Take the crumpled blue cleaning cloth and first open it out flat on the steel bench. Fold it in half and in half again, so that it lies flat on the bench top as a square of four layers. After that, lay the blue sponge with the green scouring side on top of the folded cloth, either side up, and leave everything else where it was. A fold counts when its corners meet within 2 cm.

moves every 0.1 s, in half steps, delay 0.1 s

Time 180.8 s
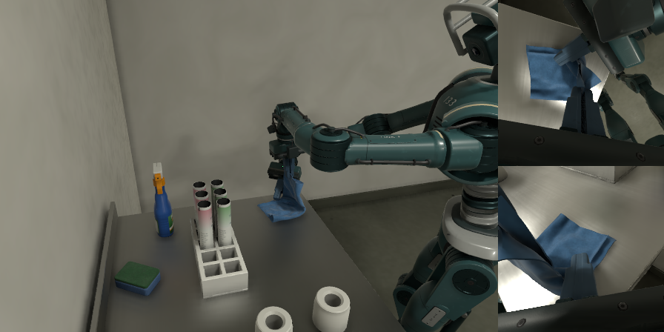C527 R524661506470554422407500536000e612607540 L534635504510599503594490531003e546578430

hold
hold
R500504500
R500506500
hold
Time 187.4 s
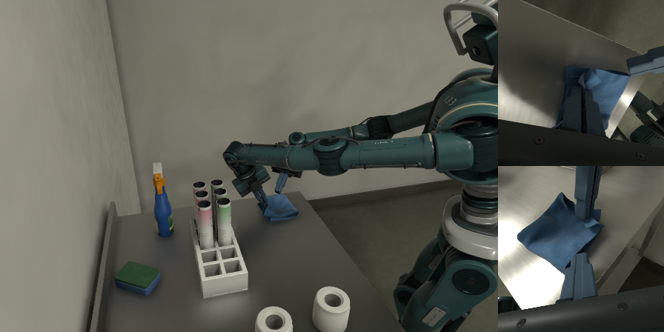C527 R526660516465557426410500543000e619613551 L514657499543589518582454533003e553593451

R505474547513490494500
R503470548513490494500
R503472546512490496500
R502474539510492495500
R502486522
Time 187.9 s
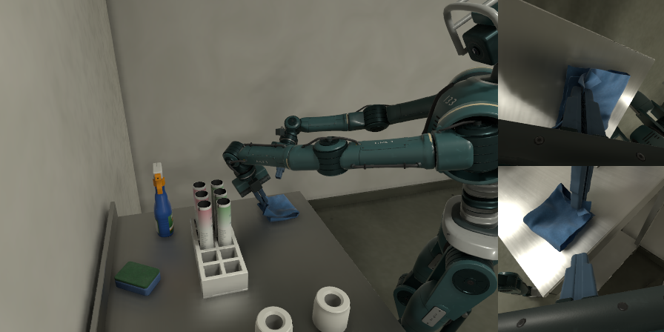C527 R527652529474566429406500535000e615604554 L514657499543589518582454533003e553593451

hold
hold
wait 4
R498502499
hold
hold
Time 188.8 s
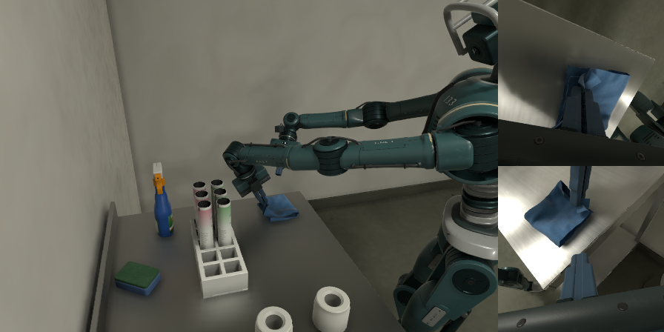C527 R527651531475567430406500534000e613601553 L514657499543589518582454533003e553593451

hold
R499488502507500498525 L500502496500496500500
R497476501515500495540 L501502492500490500500
R496472500515500495540 L502502490501488498500
R496472500515500495540 L502502490501490498500
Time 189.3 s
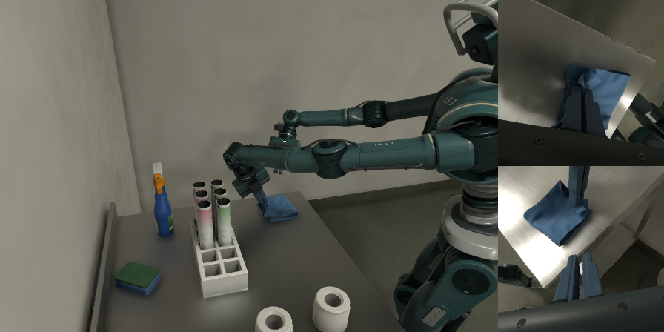C527 R527648531476571434406500534011e613600555 L514657498542589519581454536003e551593447

R497474503513500494540e490472505 L502502490500490500500
R497476503512500496540 L501500492500490500500
R497486501508500497533 L502500494
hold
hold
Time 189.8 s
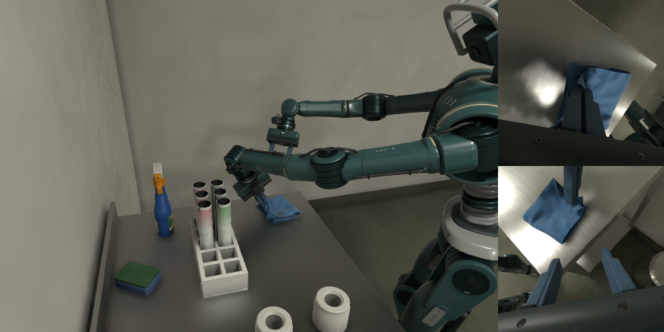C527 R526642532479579442406500534056e612594555 L514658496541588522577453543003e550594438

hold
R500500500 L498502499500500500515
L494504498
L488498493
L481490488
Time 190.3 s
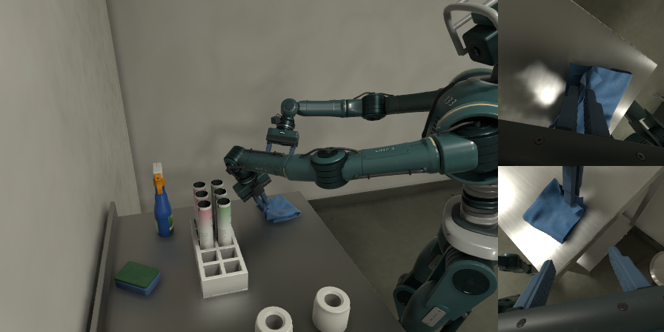C527 R526642532480579442406500534071e611593555 L514658496541588522577453543014e550595439

L480484490499498502500
L483482493498496506506
L489478496493492512500
L494472500486486518505e485470451
L499468504485484522500e488468453
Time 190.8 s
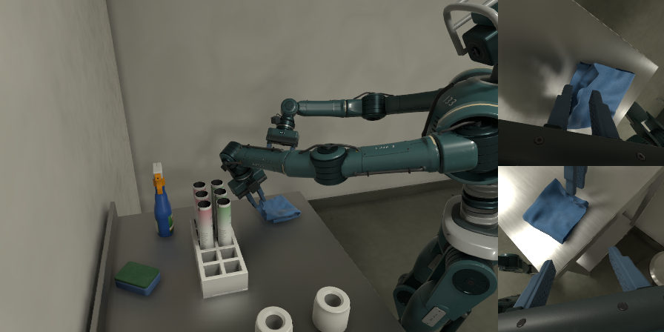C527 R526642532480579442406500534071e611593555 L509654494536591521578458547024e549592437

L502466507485484522504e493470463
L502468507488484521500e492470476
L503474503489486517500
L501484503494492510500
R500500500
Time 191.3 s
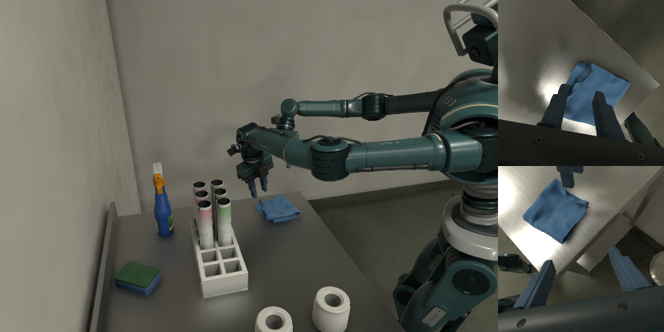C527 R526642532480579442406500534071e611594555 L509645495514598512576481563033e546583428

L500500500
hold
L502502501497502501486
L509514510493510508500
L519528518490520513478
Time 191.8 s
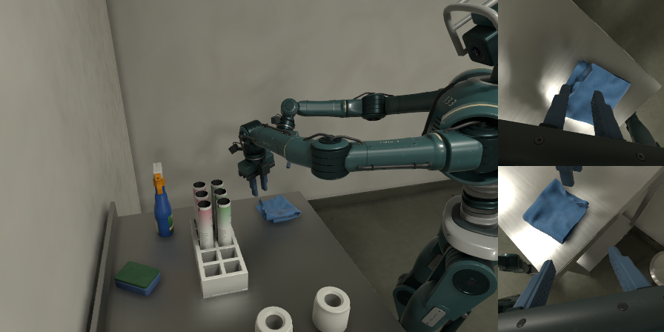C527 R526642532479579442406500534071e611594555 L510645495512599510576485563025e546583428

L522534521489526517500
L520534521488526519489
L515532517490518513500
L509530510495510507500
L503530503499506504500
